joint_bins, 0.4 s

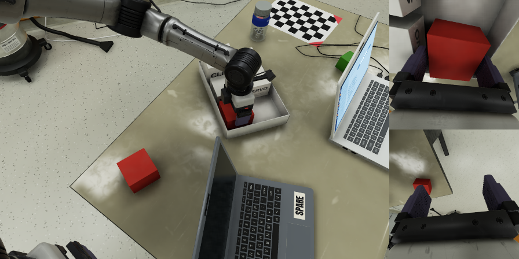R joints 62 3 -64 99 63 -115 83, 444 66 312, 0 0 -100, 0 -100 0, 94. L joints -9 52 8 82 53 -83 46, 345 621 62, 0 0 -100, 85 -53 0, 87. Torso joints 426. Base. Camera 588 197 735, -37 37 -86, 74 67 -3

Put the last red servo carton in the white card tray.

128 128 128 128 128 128 128 255 106 135 150 177 134 104 162 246 128 128 128 128
